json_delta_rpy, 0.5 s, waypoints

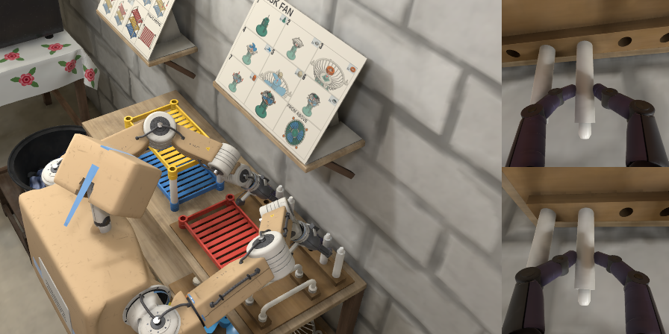R 640 -141 102, 67 -6 -74, 9 100 0, 16, tips 0 -17 145, 0 16 145. L 639 97 102, 67 -6 -74, 9 100 0, 16, tips 0 16 144, 0 -17 146. Base. Camera -271 -974 1528, 44 59 -68, 82 -56 4

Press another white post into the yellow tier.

{"right": {"position": {"x": -10.0, "y": 2.9, "z": 47.3}, "rotation": {"roll": 0.1, "pitch": 0.0, "yaw": 1.0}, "grip": 0.01, "thumb": {"thumb_x": 0.0, "thumb_y": 29.6, "thumb_z": -15.7}, "index": {"index_x": 0.0, "index_y": -41.9, "index_z": -27.0}}, "left": {"position": {"x": -10.6, "y": 14.4, "z": 49.6}, "grip": 0.01, "thumb": {"thumb_x": 0.0, "thumb_y": -28.9, "thumb_z": -16.7}, "index": {"index_x": 0.0, "index_y": 43.0, "index_z": -28.0}}, "base": {"forward": 0.0, "left": -0.1, "turn_left": 0.0}}
